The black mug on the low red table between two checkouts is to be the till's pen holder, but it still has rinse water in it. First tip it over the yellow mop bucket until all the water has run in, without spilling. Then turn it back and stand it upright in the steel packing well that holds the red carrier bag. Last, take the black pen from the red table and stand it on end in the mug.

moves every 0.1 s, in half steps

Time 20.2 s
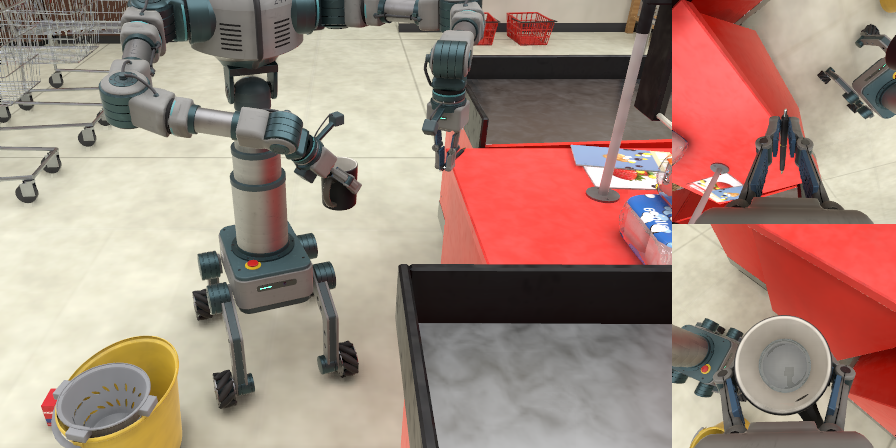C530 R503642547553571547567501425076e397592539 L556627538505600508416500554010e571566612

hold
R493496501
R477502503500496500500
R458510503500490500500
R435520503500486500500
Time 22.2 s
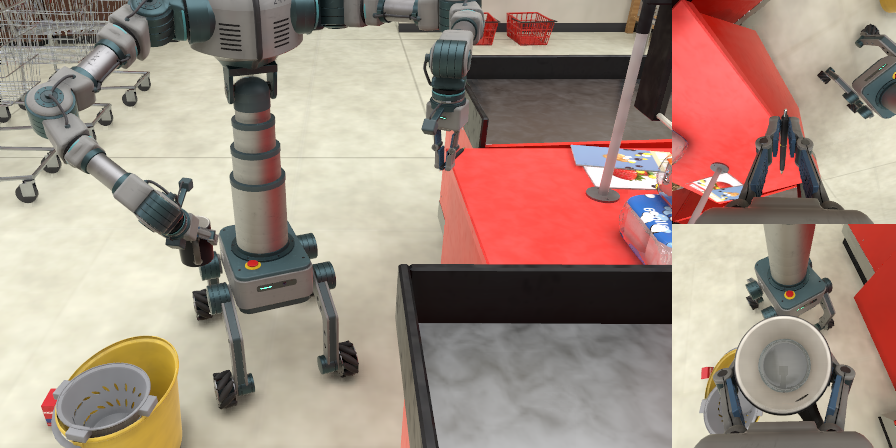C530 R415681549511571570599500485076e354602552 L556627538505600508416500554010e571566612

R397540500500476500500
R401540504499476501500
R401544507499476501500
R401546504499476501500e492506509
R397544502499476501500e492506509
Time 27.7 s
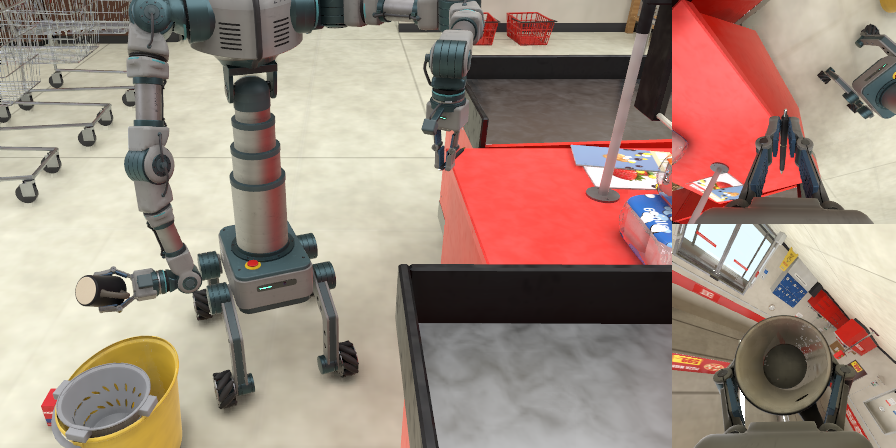C530 R352723556408492461524568431076e387649586 L556627538505600508416500554010e571566612

R500496500
hold
R501496501
hold
R500496500
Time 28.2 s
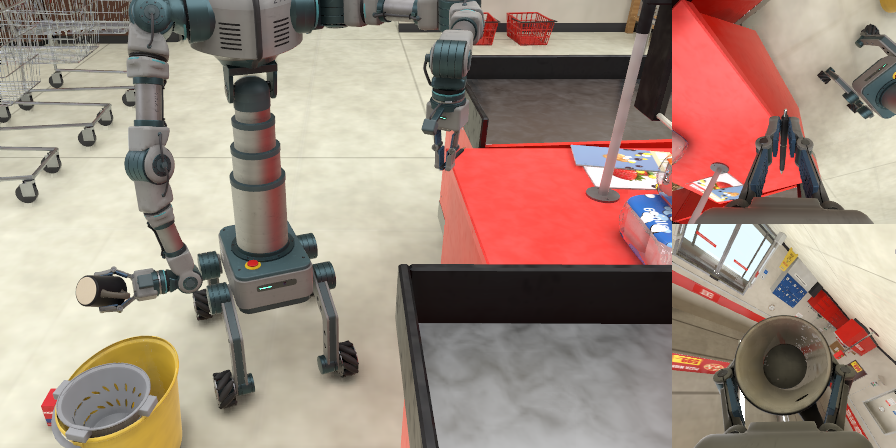C530 R352723556408492461524568431076e387649586 L556627538505600508416500554010e571566612

hold
hold
hold
hold
hold
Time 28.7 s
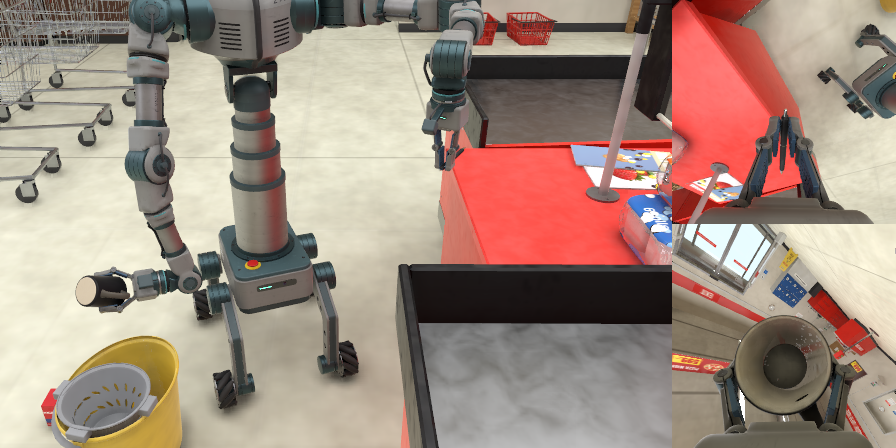C530 R352723556408492461524568431076e387649587 L556627538505600508416500554010e571566612

hold
hold
hold
hold
hold
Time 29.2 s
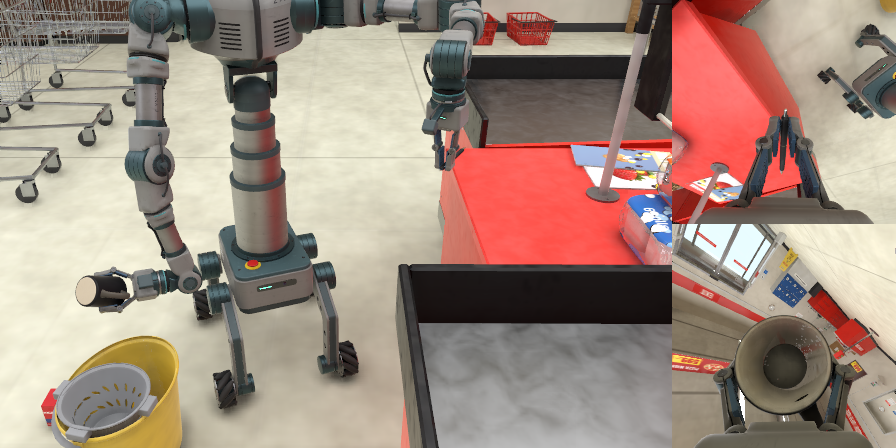C530 R352723556408492461524568431076e387649587 L556627538505600508416500554010e571566612

hold
hold
hold
hold
hold
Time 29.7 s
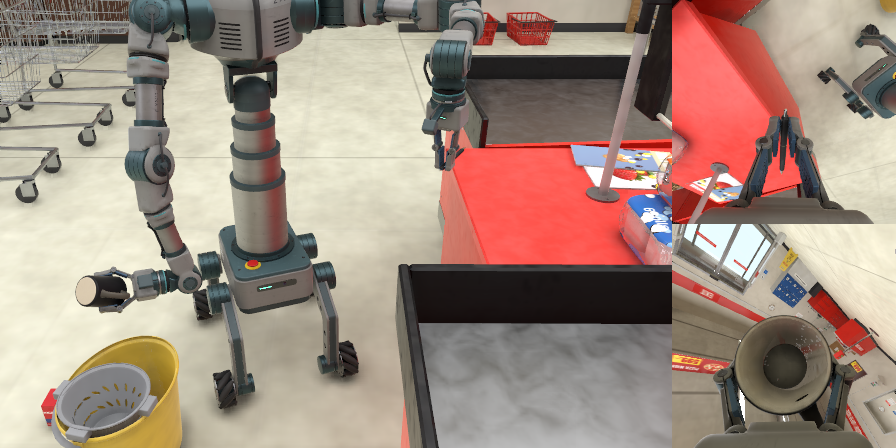C530 R352723556408492461524568431076e387649586 L556627538505600508416500554010e571566612

hold
hold
hold
hold
hold
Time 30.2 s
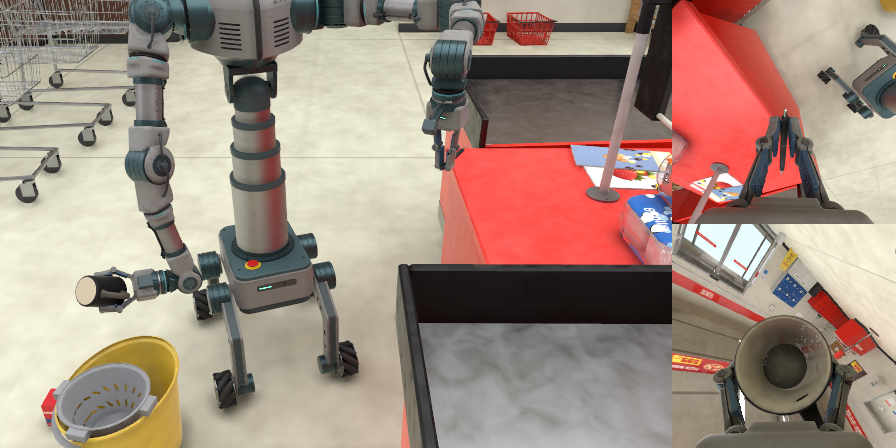C530 R352723556408492461524568431076e387649586 L556627538505600508416500554010e571566612

hold
hold
hold
hold
hold
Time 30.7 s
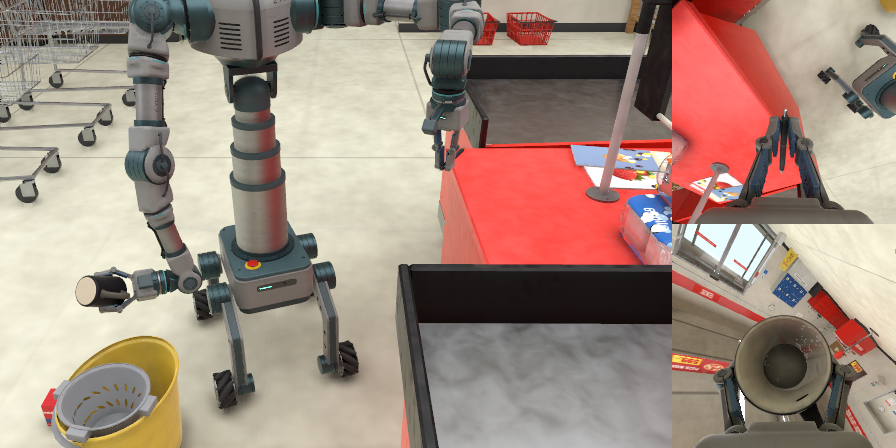C530 R352723556408492461524568431076e387649586 L556627538505600508416500554010e571566612

hold
hold
hold
hold
hold
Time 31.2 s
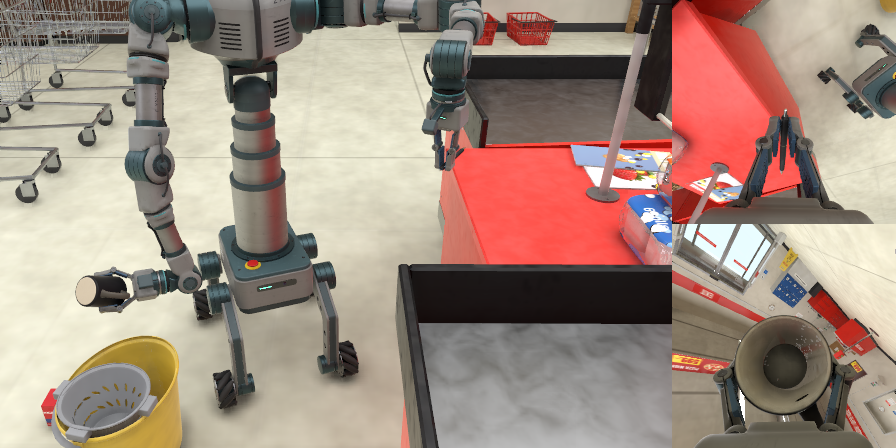C530 R352723556408492461524568431076e387649586 L556627538505600508416500554010e571566612

hold
hold
hold
hold
hold
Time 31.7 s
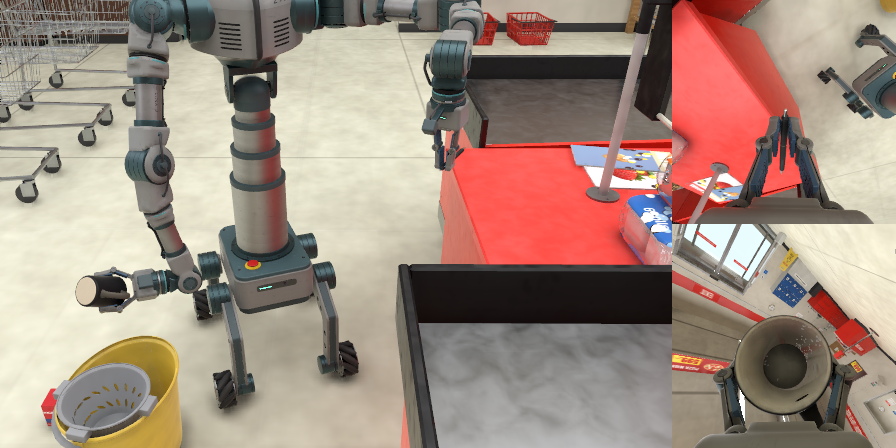C530 R352723556408492461524568431076e387649586 L556627538505600508416500554010e571566612

hold
hold
hold
hold
hold
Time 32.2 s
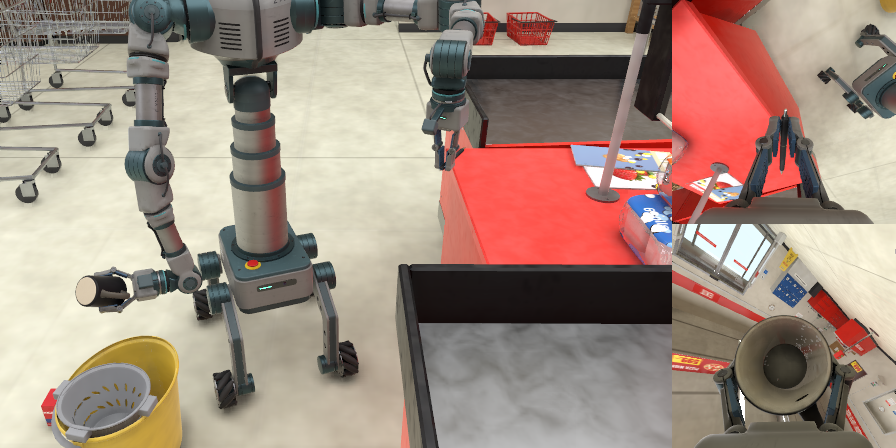C530 R352723556408492461524568431076e387649586 L556627538505600508416500554010e571566612

hold
hold
hold
hold
hold
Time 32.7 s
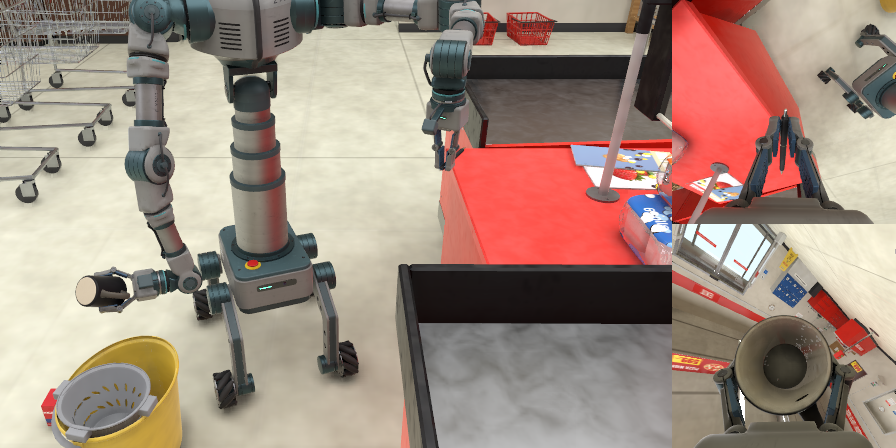C530 R352723556408492461524568431076e387649586 L556627538505600508416500554010e571566612

hold
hold
hold
hold
hold
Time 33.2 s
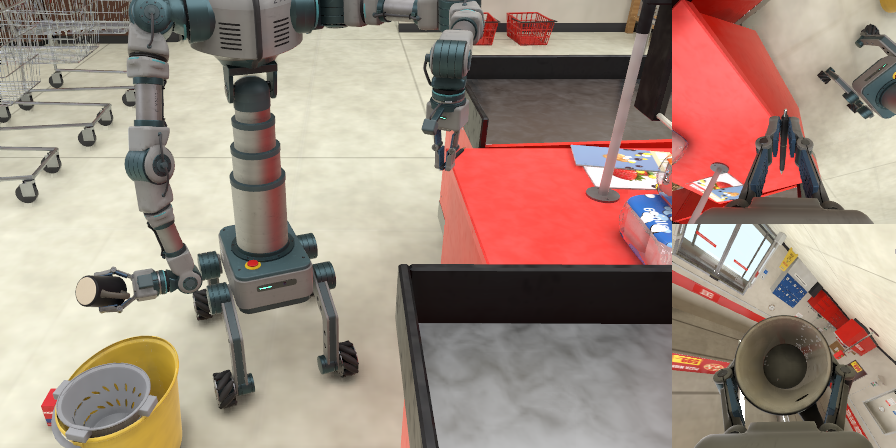C530 R352723556408492461524568431076e387649586 L556627538505600508416500554010e571566612

hold
hold
hold
hold
hold
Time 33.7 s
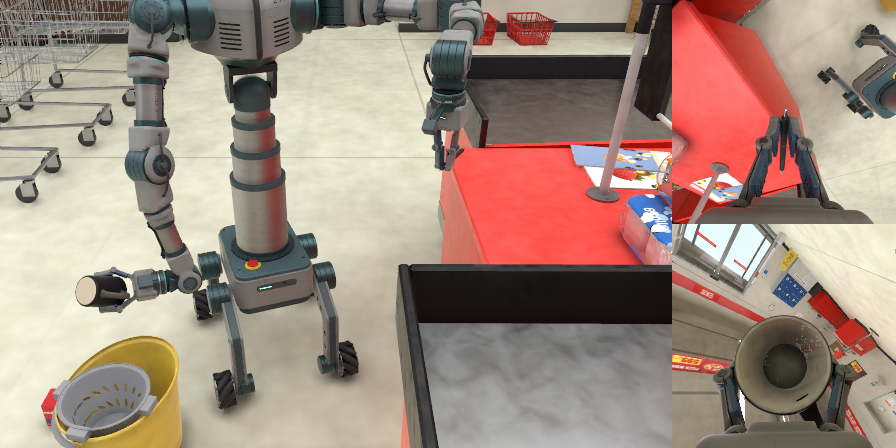C530 R352723556408492461524568431076e387649586 L556627538505600508416500554010e571566612

hold
hold
hold
hold
hold
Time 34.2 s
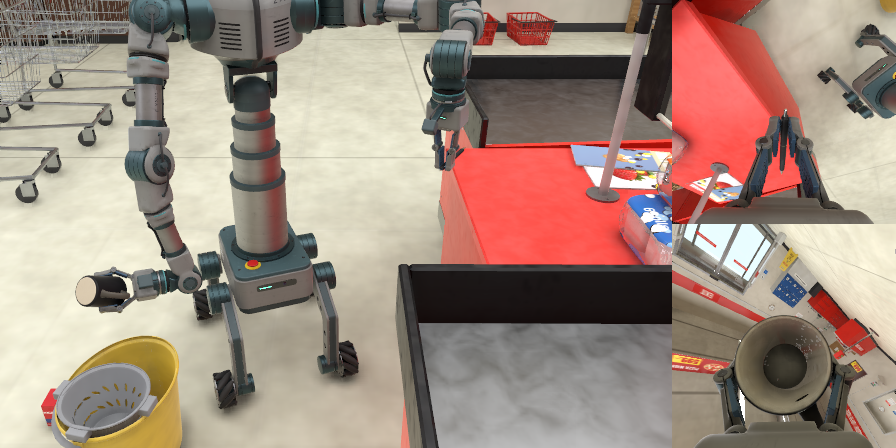C530 R352723556408492461524568431076e387649586 L556627538505600508416500554010e571566612

hold
hold
hold
hold
hold
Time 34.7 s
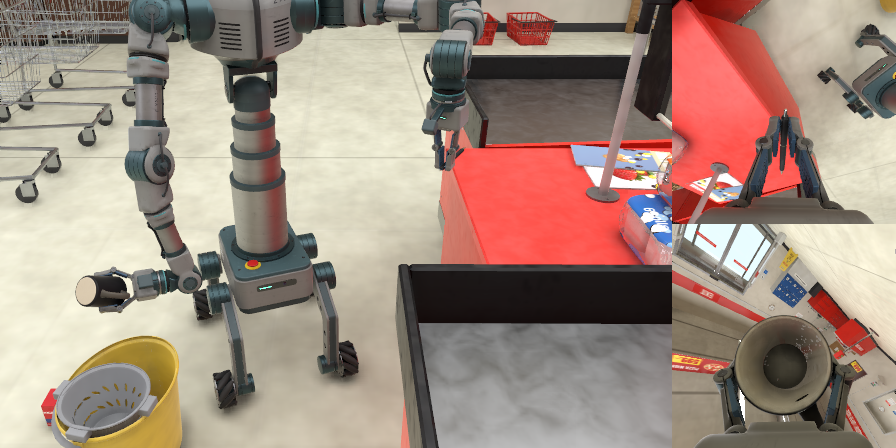C530 R352723556408492461524568431076e387649586 L556627538505600508416500554010e571566612

hold
hold
hold
hold
hold
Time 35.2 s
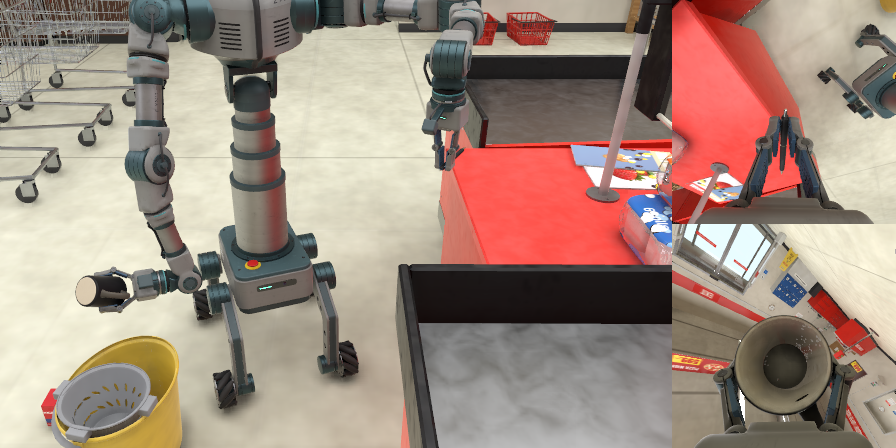C530 R352723556408492461524568431076e387649586 L556627538505600508416500554010e571566612

hold
hold
hold
hold
hold
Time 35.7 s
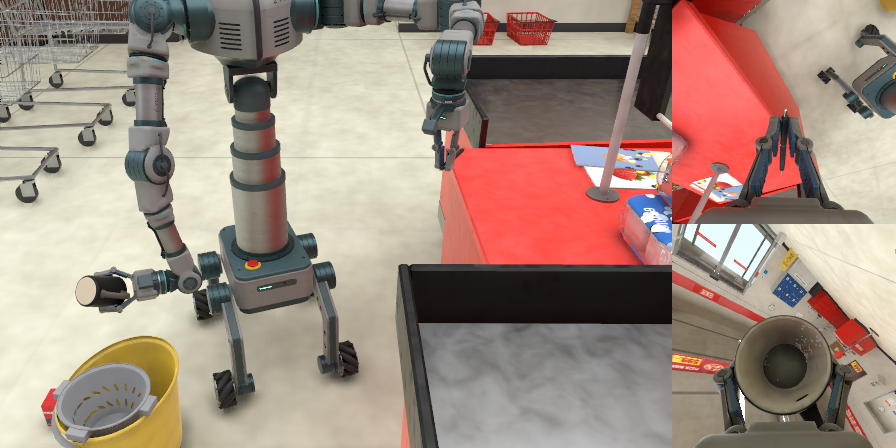C530 R352723556408492461524568431076e387649586 L556627538505600508416500554010e571566612

hold
hold
hold
hold
hold
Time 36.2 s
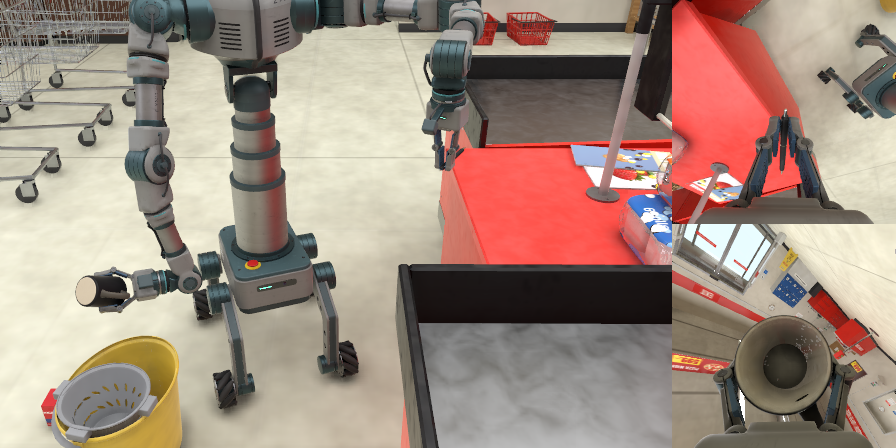C530 R352723556408492461524568431076e387649586 L556627538505600508416500554010e571566612

hold
hold
hold
hold
hold
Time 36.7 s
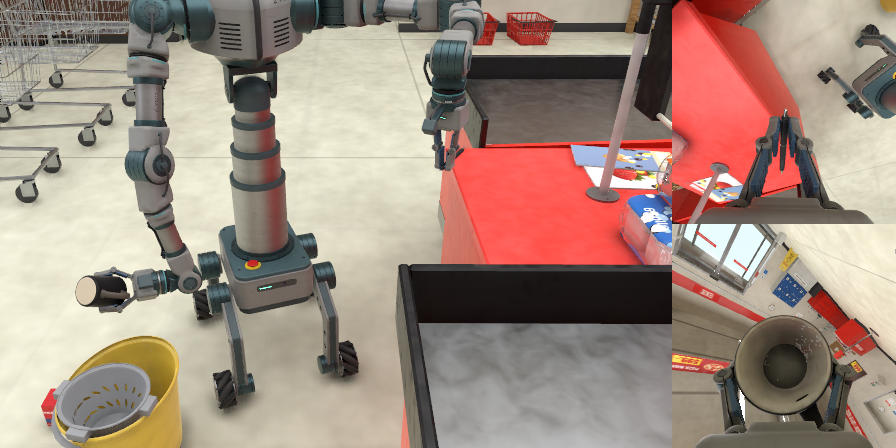C530 R352723556408492461524568431076e387649586 L556627538505600508416500554010e571566612

hold
hold
hold
R499496499506500497500
R496498496511500494500
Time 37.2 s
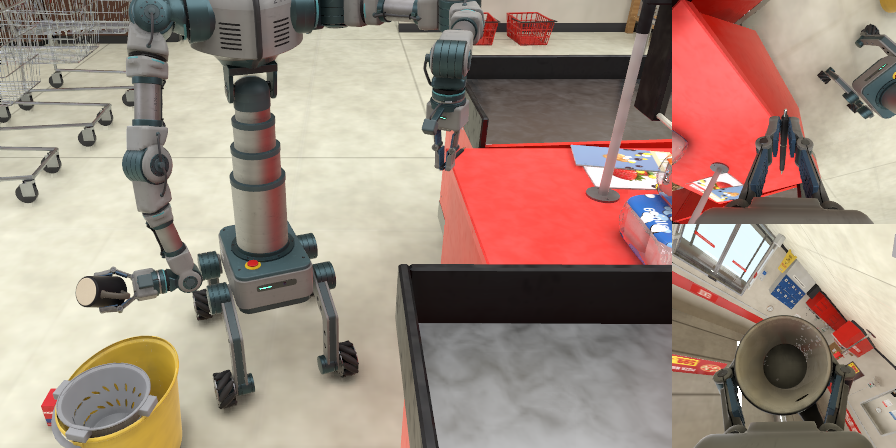C530 R352723556408495461525570433076e386648585 L556627538505600508416500554010e571566612

R493500493517502489500
R493502493524502484500
R491502489528500483500
R490504487531500483500
R490504487531500483500
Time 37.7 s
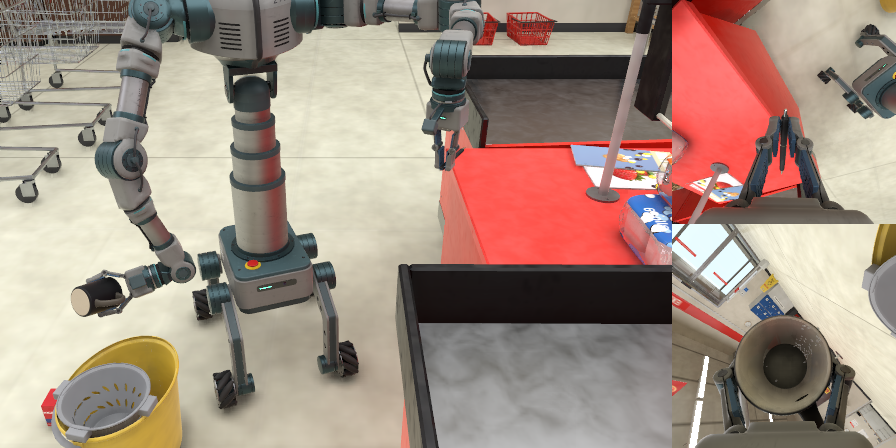C530 R350725553409518463536580452076e375640573 L556627538505600508416500554010e571566612

R491504489531500480500
R493502490531500480500
R494500492531502480500
R500494489528506480500
R507484484521510479500
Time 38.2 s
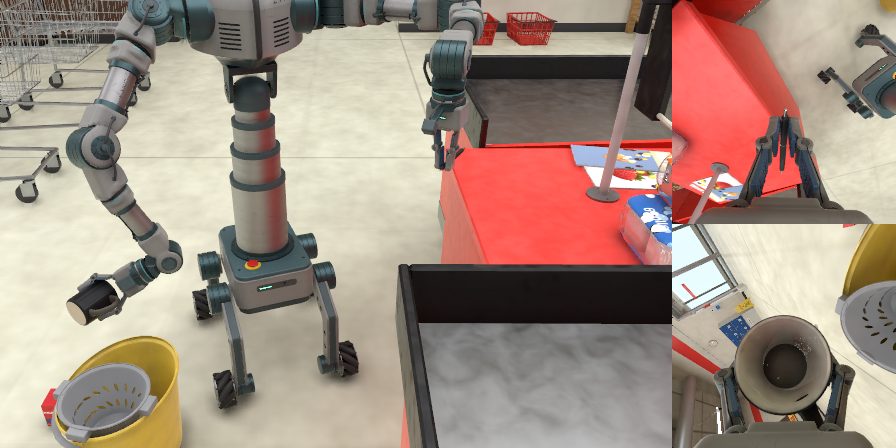C530 R349725550415545474551582474076e364629565 L556627538505600508416500554010e571566612

R522472483511516474500
R535464481501522473500
R541462478498526473500
R542460477498528473500
R545462477500528475500
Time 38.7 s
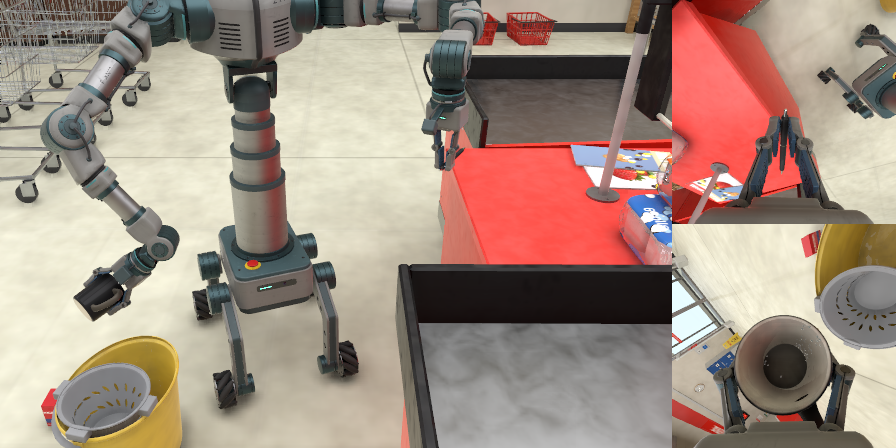C530 R359717544425566492564568463076e355616559 L556627538505600508416500554010e571566612

R548462477500526475500
R548462477498526473500
R548464477497526475500
R549466475497528475500
R551468477498526473500
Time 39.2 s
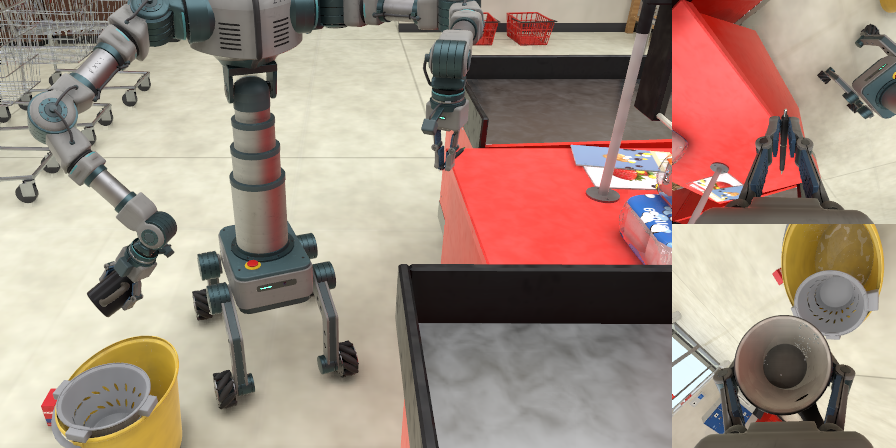C530 R372708537444583508567551446076e350608557 L556627538505600508416500554010e571566612

R549468478498526473500
R549466478498526473500
R549464478500526472500
R548464477498526473500
R549464478498526473500
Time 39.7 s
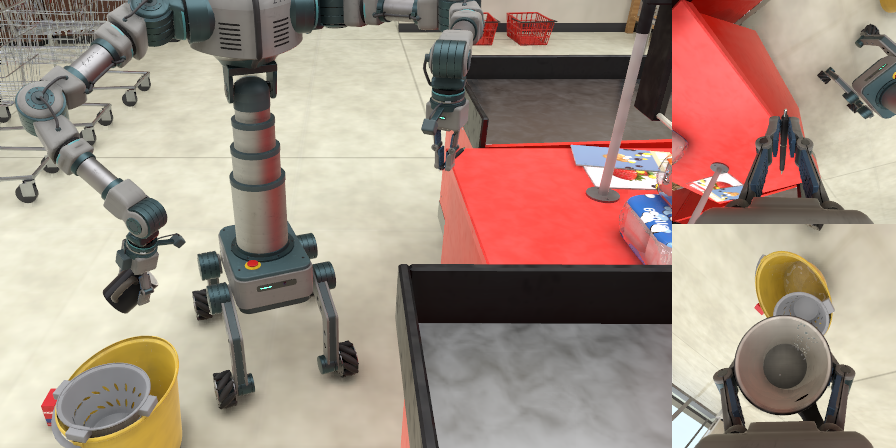C530 R385700530470594518562533429076e346603557 L556627538505600508416500554010e571566612

R552464478498526473500
R554462477498526473500
R555462475500526472500
R554464477500526472500
R549464478498526473500
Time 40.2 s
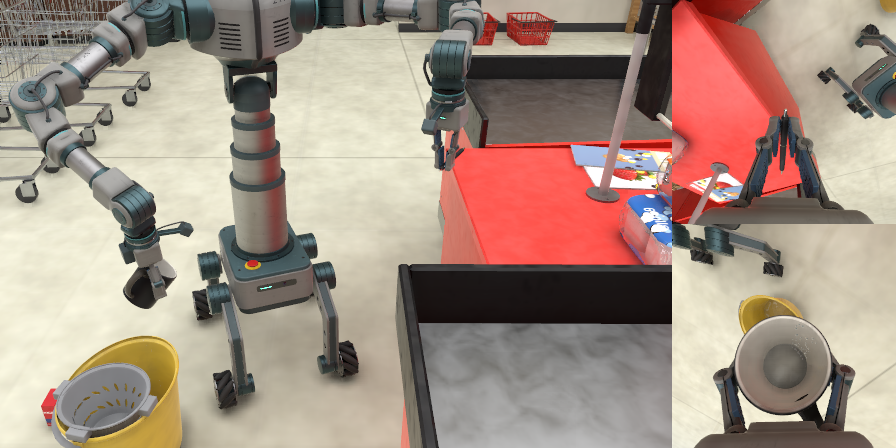C530 R400691524500598521550518415076e344601557 L556627538505600508416500554010e571566612

R546462478498524473500
R548460477498524473500
R549462475498526473500
R549462475498526473500
R546462475500526472500e499498499
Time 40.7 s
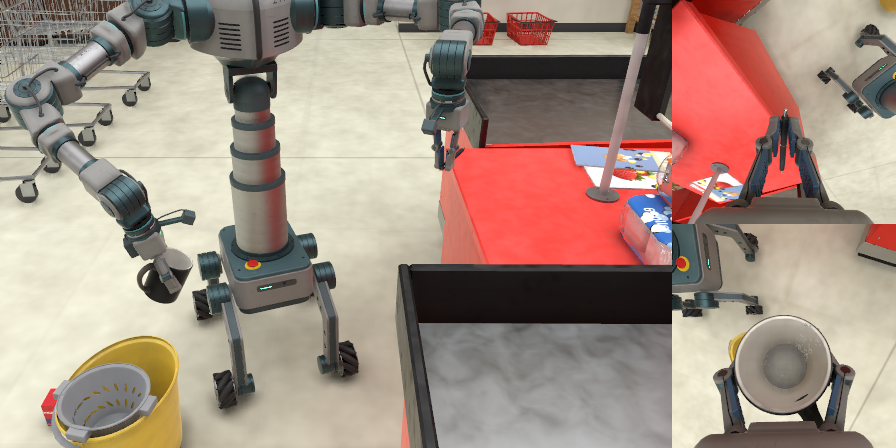C530 R413682516529594516531506405076e342600558 L556627538505600508416500554010e571566612

R548462477500526472500e499498499
R551462480498526473500
R552460481498524473500
R552460478497524472500
R555458475498526470500
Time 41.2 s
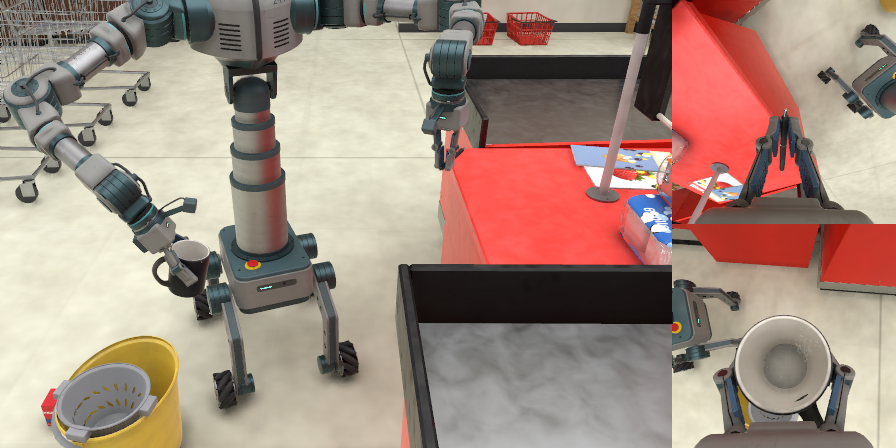C530 R426673510555583505508500400076e341600559 L556627538505600508416500554010e571566612

R568452471500526472500
R577448467500524475500
R582446465498518479500
R580442467498514484500
R582434468
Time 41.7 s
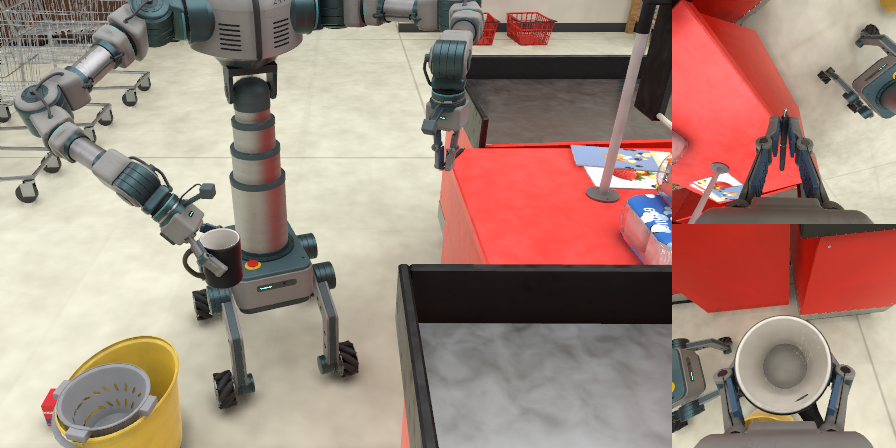C530 R447659500570571493490500400076e348603555 L556627538505600508416500554010e571566612

R585428465
R587428468
R590430471
R586430469
R585430465
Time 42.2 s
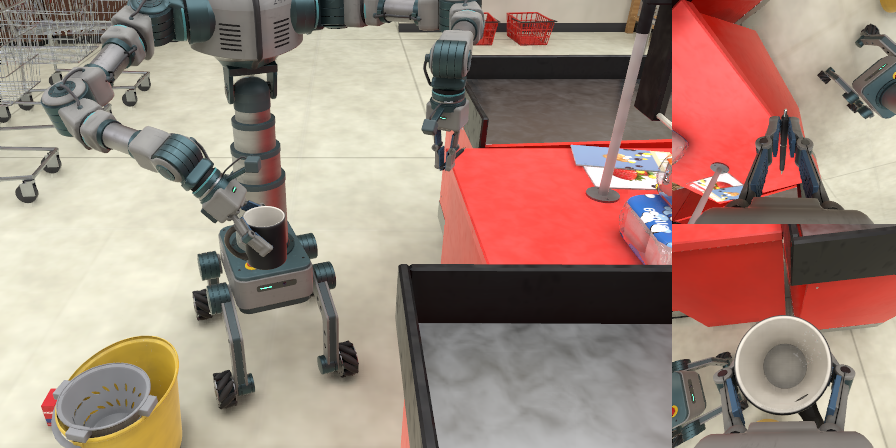C530 R471641490570571494491500400076e367598544 L556627538505600508416500554010e571566612

R583430467
R583432469
R578430472
R570432477
R554444482
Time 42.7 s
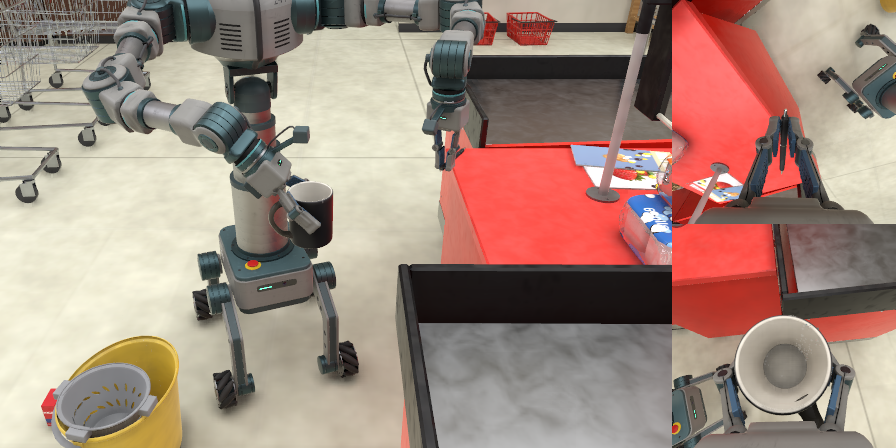C530 R492625481570571494491500400076e391589538 L556627538505600508416500554010e571566612

R535460487
R515478493
R503490500
hold
hold
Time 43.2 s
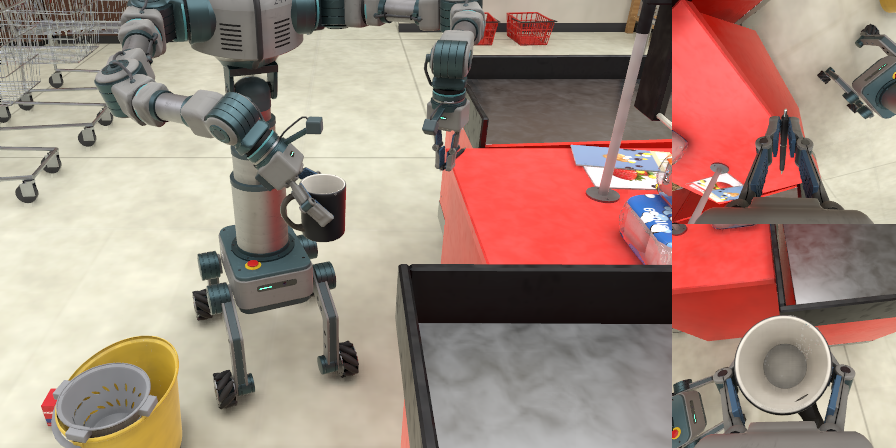C530 R496621480570571493490500400076e398586538 L556627538505600508416500554010e571566612

hold
hold
R494494503
hold
R494494503
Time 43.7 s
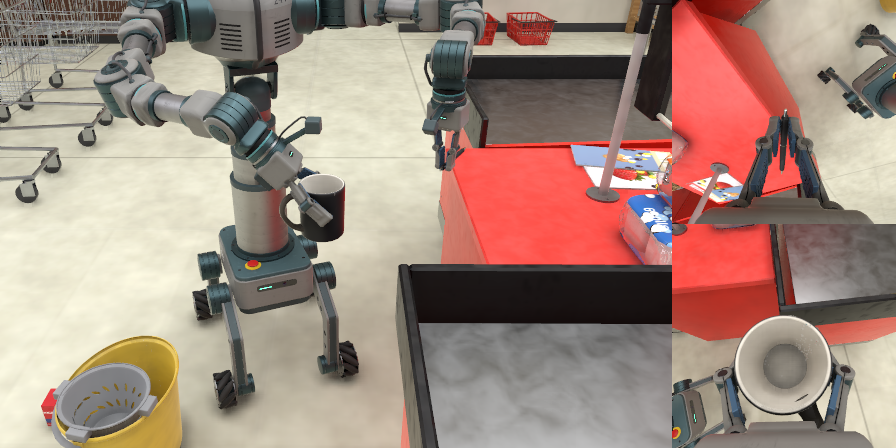C530 R495621480570571493490500400076e397586538 L556627538505600508416500554010e571566612

hold
hold
hold
B502500501
B509499506
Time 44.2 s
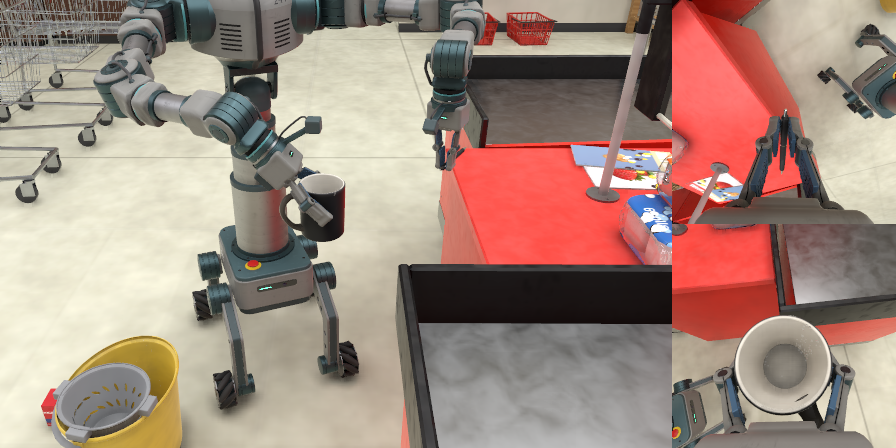C530 R496621480570571493491500400076e398586538 L557627538505600508415500553010e571566612

B520498513
B531497519
B541497525
B549497531
B556497536
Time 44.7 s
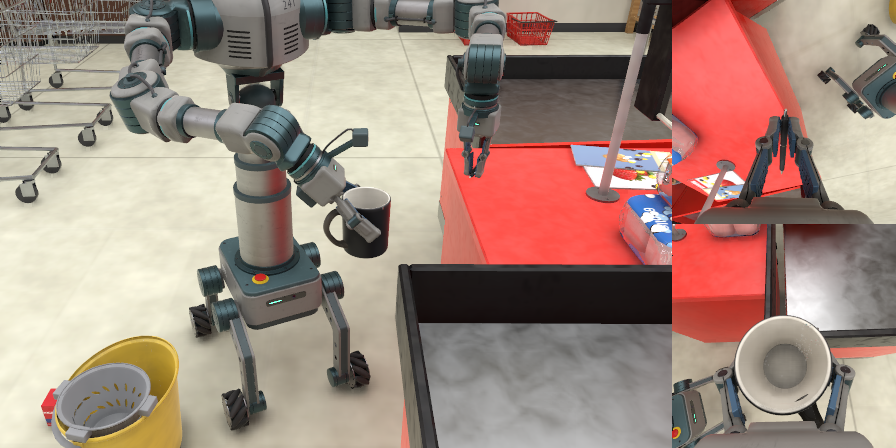C530 R517621465571571500500500400076e412586517 L572627529505600509411500545010e579566605

B561496539
B565496541
B568496543
B568497543
B565497542
